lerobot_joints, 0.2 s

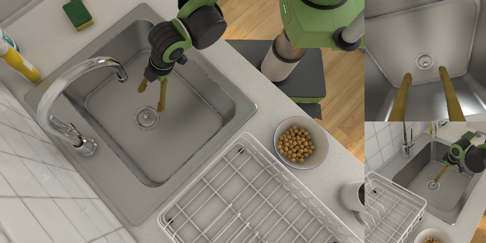R joints -35 34 148 3 69 -11, 619 416 872, 24 24 -94, -71 71 0, 77. Torso joints 266. Camera 508 733 1744, 1 -27 -96, -100 -3 0
{"j1.pos": -34.8, "j2.pos": 33.6, "j3.pos": 148.0, "j4.pos": 3.2, "j5.pos": 69.5, "j6.pos": -10.9, "grip.pos": 80, "t1.pos": 266.4}

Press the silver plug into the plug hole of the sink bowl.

{"j1.pos": -34.6, "j2.pos": 28.4, "j3.pos": 144.1, "j4.pos": 3.2, "j5.pos": 69.7, "j6.pos": -11.0, "grip.pos": 90, "t1.pos": 266.4}
